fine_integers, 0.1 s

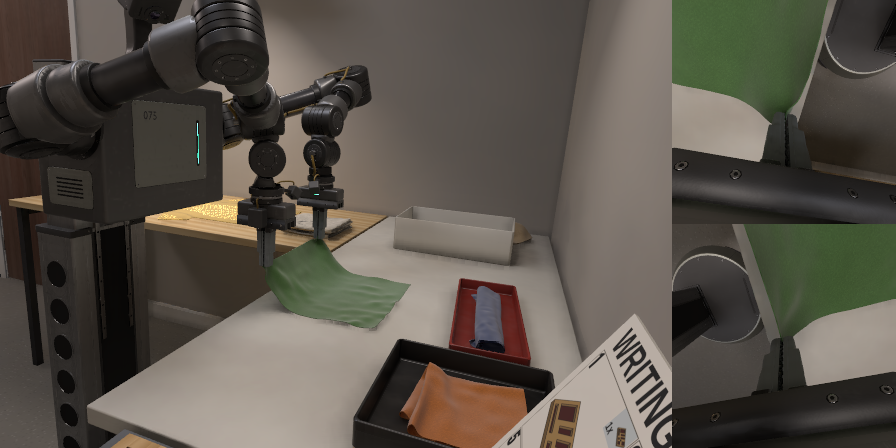R 363 5 882, 1 0 -100, 100 1 1, 2. L 363 269 882, 1 0 -100, -100 0 -1, 2. Base. Camera 821 -760 1161, -36 91 -22, 92 38 5
36335,547,88186,22126,22250,152,186,36307,26894,88204,-22176,22127,-45,184,0,0,0

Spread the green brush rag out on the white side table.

36002,491,87915,22148,22272,-12,0,35973,26878,87917,-22217,22196,-2,0,2,0,0
